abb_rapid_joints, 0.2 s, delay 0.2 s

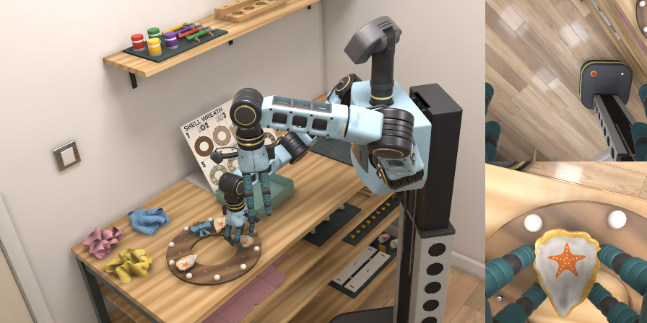R joints 47 3 -52 69 37 -99 -8, 503 -18 84, -2 0 -100, 58 81 -1, 46, tips 19 -30 131, 19 32 131, -19 25 130, -19 -24 130. L joints -17 141 28 77 -43 102 -78, 452 359 524, 0 0 -100, 0 -100 0, 112, tips 19 66 131, 19 -66 131, -19 -66 131, -19 66 131. Torso joints 772. Base. Camera 495 1372 1242, -2 -85 -53, -99 8 -10
T_ROB_R: MoveAbsJ [46.5,2.9,-51.9,68.9,37.3,-98.9,-7.9], vmax, fine, tool0;
T_ROB_R: g_MoveTo 46.3;
T_ROB_R: Set_thumb [19.1,-30.2,130.5];
T_ROB_R: Set_index [18.6,32.3,131.2];
T_ROB_R: Set_middle [-18.6,24.8,130.4];
T_ROB_R: Set_ring [-18.6,-24.0,130.4];
T_ROB_L: MoveAbsJ [-16.7,140.5,28.2,76.6,-43.4,101.7,-77.8], vmax, fine, tool0;
T_ROB_L: g_MoveTo 111.7;
T_ROB_L: Set_thumb [18.6,66.1,131.0];
T_ROB_L: Set_index [18.6,-66.1,131.0];
T_ROB_L: Set_middle [-18.6,-66.1,131.0];
T_ROB_L: Set_ring [-18.6,66.1,131.0];
Set_torso [772.2];
Set_base [0.0,0.0,0.0];

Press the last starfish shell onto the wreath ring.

T_ROB_R: MoveAbsJ [46.2,0.8,-53.4,64.2,36.3,-94.3,-10.5], vmax, fine, tool0;
T_ROB_R: g_MoveTo 31.5;
T_ROB_R: Set_thumb [19.0,-23.7,129.7];
T_ROB_R: Set_index [18.6,20.7,129.4];
T_ROB_R: Set_middle [-18.6,20.1,129.2];
T_ROB_R: Set_ring [-18.6,-20.3,129.5];
T_ROB_L: MoveAbsJ [-16.8,140.6,28.2,76.5,-43.4,101.8,-77.8], vmax, fine, tool0;
Set_base [-0.2,-0.1,0.0];
